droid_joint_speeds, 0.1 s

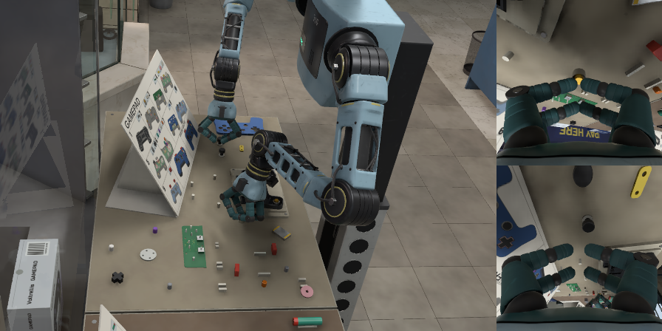R joints 68 61 -123 123 47 -36 -93, 288 -157 55, 6 34 -94, -99 16 0, 12, tips 19 -14 109, 19 14 109, -19 14 109, -19 -13 109. L joints 2 43 -65 125 0 -90 13, 271 168 46, 29 19 -94, -54 84 0, 3, tips 19 9 109, 19 -10 109, -19 -6 108, -19 7 108. Torso joints 892. Base. Camera 520 1326 1069, -18 -79 -58, -98 13 12

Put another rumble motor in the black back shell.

[-0.03, -0.02, 0.00, -0.03, -0.02, 0.02, 0.01, 0.89, 0.000, 0.000, 0.000, 0.000, 0.000, 0.000, 0.000, 0.000, 0.000, 0.000, 0.000, 0.000, 0.03, -0.49, -0.44, -0.14, -0.36, -0.16, -0.24, 1.00, 0.000, 0.000, 0.000, 0.000, 0.000, 0.000, 0.000, 0.000, 0.000, 0.000, 0.000, 0.000, 0.000, 0.000, 0.000, 0.00]
